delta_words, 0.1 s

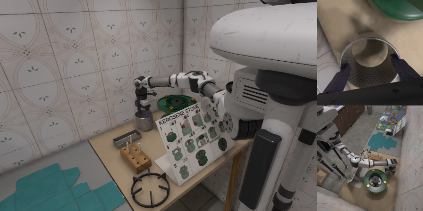R -125 575 996, 0 100 0, 60 0 -80, 88. Base. Camera 671, -2 45 89, 100 5 0

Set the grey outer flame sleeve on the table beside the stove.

R down 1 tipaway 0 open 6
